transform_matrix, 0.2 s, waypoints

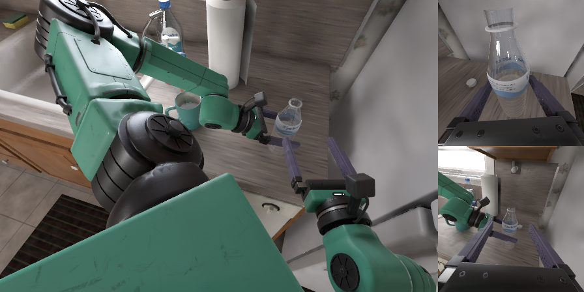R 358 199 194, 46 87 -17, 89 -46 0, 80. L 430 302 78, 85 -34 -41, -37 -93 0, 80. Camera 85 66 542, 26 50 -82, 89 -46 0
right matrix: 0.082 0.886 0.456 0.358 0.150 -0.463 0.873 0.199 0.985 -0.003 -0.171 0.194; gripper: 0.080
left matrix: 0.380 -0.374 0.846 0.430 -0.155 -0.927 -0.340 0.302 0.912 -0.002 -0.410 0.078; gripper: 0.080

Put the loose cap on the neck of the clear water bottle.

left matrix: 0.381 -0.370 0.847 0.428 -0.144 -0.929 -0.341 0.303 0.913 0.007 -0.408 0.080
